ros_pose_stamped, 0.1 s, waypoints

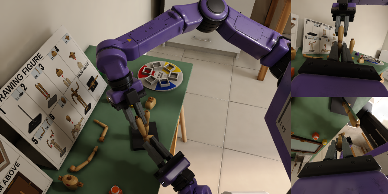R 537 -101 171, -32 32 -89, -83 -54 11, 21. L 502 -61 118, 64 -67 37, -72 -69 0, 15. Base. Camera 527 435 807, -2 -71 -71, -100 2 0
right_pose: {position: {x: 0.5374, y: -0.1005, z: 0.1709}, orientation: {x: -0.849, y: 0.473, z: 0.226, w: 0.062}}
right_gripper: {position: 0.0207}
left_pose: {position: {x: 0.5016, y: -0.0612, z: 0.1180}, orientation: {x: 0.514, y: -0.219, z: 0.762, w: 0.326}}
left_gripper: {position: 0.0151}
base: {forward: 0.0000, left: 0.0000, turn_left: 0.000}

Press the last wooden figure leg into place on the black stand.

right_pose: {position: {x: 0.5380, y: -0.1009, z: 0.1717}, orientation: {x: -0.851, y: 0.471, z: 0.226, w: 0.062}}
right_gripper: {position: 0.0000}
left_pose: {position: {x: 0.5020, y: -0.0610, z: 0.1177}, orientation: {x: 0.515, y: -0.219, z: 0.763, w: 0.326}}
left_gripper: {position: 0.0002}
base: {forward: -0.0001, left: 0.0000, turn_left: -0.001}
